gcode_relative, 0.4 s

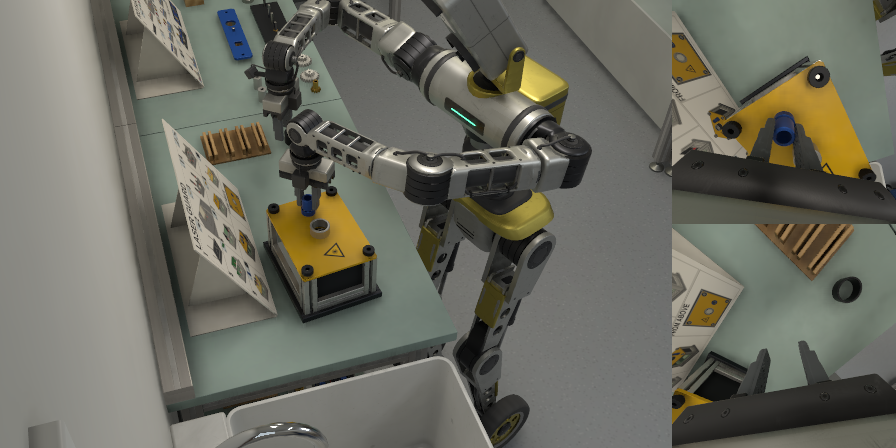R 320 -380 172, 0 0 -100, -85 -53 0, 40. L 415 -150 163, 0 0 -100, -51 86 0, 26. Base. Camera 1179 963 1475, -42 -56 -72, -80 61 0

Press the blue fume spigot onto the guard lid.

T1 G91 G1 X-16.9 Y-18.5 Z-10.1 A0.0 B0.1 C-1.9 S48.7
T2 G91 G1 X0.0 Y0.0 Z-3.0 A0.2 B0.1 C0.5 S41.7
